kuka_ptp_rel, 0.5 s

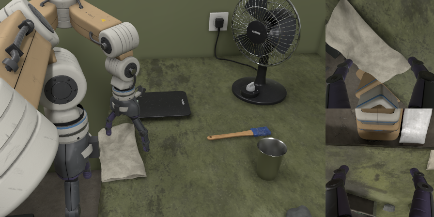R joints 128 -12 -87 92 -84 32 107, 283 21 235, 0 0 -100, 0 100 0, 126, tips 0 -74 146, 0 74 147. L joints 115 61 -121 114 -76 4 -76, 341 406 67, -2 1 -100, 81 -59 -2, 119, tips 0 68 147, 0 -67 148. Torso joints 353. Camera 393 -383 678, 6 84 -54, 100 -7 -1

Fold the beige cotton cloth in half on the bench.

L: PTP_REL {A1 -1.48, A2 4.58, A3 -1.30, A4 3.52, A5 3.84, A6 -8.56, A7 -28.48}
L: GRIP(121.3)
L: SET_index({index_x 0.0, index_y -0.3, index_z -1.1})
